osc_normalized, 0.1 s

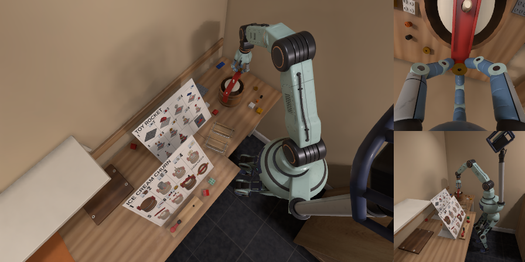R 276 -482 963, -1 0 -100, 77 -64 0, 22, tips 0 -19 146, 17 9 146, -16 10 146. Base. Camera 306 299 1861, 13 -35 -93, -97 -24 -4

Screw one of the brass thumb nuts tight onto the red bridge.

[0.000, 0.000, 0.000, -0.004, -0.005, -0.329, 0.90, 0.000, 0.000, 0.000, 0.000, 0.000, 0.000, 0.000, 0.000, 0.000, 0.000, 0.000, 0.000]
